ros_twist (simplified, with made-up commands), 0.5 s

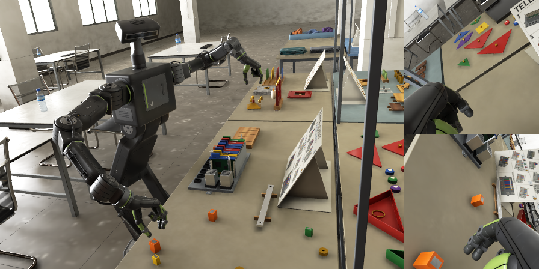R 482 -513 92, 37 -6 -93, 17 98 1, 35, tips 15 22 124, 23 72 126, 6 71 126, -10 40 66, -21 39 60. L 380 448 336, 0 0 -100, -94 -34 0, 35, tips 15 -12 124, 15 -81 126, 6 -43 74, -10 -41 66, -22 -39 59. Base. Camera 1171 -1151 756, -55 75 -36, 83 55 -10

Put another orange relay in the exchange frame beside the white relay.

right_twist: {linear: {x: 0.001, y: -0.005, z: 0.000}, angular: {x: -0.01, y: 0.01, z: 0.00}}
right_gripper: {position: 0.035}
right_thumb: {thumb_x: 0.000, thumb_y: 0.000, thumb_z: 0.000}
right_index: {index_x: 0.000, index_y: 0.000, index_z: 0.000}
right_middle: {middle_x: 0.000, middle_y: 0.000, middle_z: 0.000}
right_ring: {ring_x: 0.000, ring_y: 0.000, ring_z: 0.000}
right_little: {little_x: 0.000, little_y: 0.000, little_z: 0.000}
left_twist: {linear: {x: -0.001, y: 0.000, z: 0.000}, angular: {x: 0.00, y: 0.00, z: 0.00}}
left_gripper: {position: 0.035}
left_thumb: {thumb_x: 0.000, thumb_y: 0.000, thumb_z: 0.000}
left_index: {index_x: 0.000, index_y: 0.000, index_z: 0.000}
left_middle: {middle_x: 0.000, middle_y: 0.000, middle_z: 0.000}
left_ring: {ring_x: 0.000, ring_y: 0.000, ring_z: 0.000}
left_little: {little_x: 0.000, little_y: 0.000, little_z: 0.000}
cmd_vel: {linear: {x: 0.000, y: 0.000}, angular: {z: 0.000}}
